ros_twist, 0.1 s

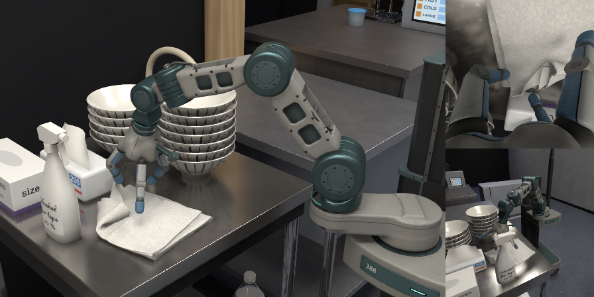R 368 -592 903, 0 -29 -96, 83 -53 17, 60, tips 0 -39 158, 124 0 138, 0 40 158, -124 0 138. Camera 1116 430 1583, -65 -62 -43, -69 72 1

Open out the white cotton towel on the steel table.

twist: {linear: {x: 0.034, y: 0.092, z: -0.012}, angular: {x: 0.40, y: 0.07, z: 0.58}}
gripper: {position: 0.060}
thumb: {thumb_x: 0.000, thumb_y: 0.000, thumb_z: 0.000}
index: {index_x: 0.000, index_y: 0.000, index_z: 0.000}
middle: {middle_x: 0.000, middle_y: 0.000, middle_z: 0.000}
ring: {ring_x: 0.000, ring_y: 0.000, ring_z: 0.000}
